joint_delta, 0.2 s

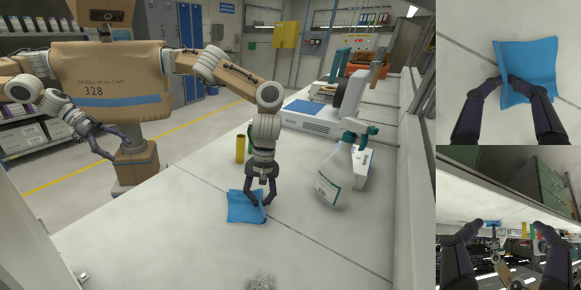R joints 89 21 -96 127 -40 -24 16, 300 57 115, 15 72 -67, -98 21 1, 89, tips 0 -53 146, 0 52 147. L joints 99 16 130 46 62 26 -82, 505 493 19, 13 -4 -99, -24 -97 0, 0, tips 0 4 146, 0 -11 147. Torso joints 520. Camera 920 330 460, -86 9 -49, 11 99 -1

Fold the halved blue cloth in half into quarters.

R500500500500500500500499t500500500i500500501 L497515510476501514504500t500500496i500510494
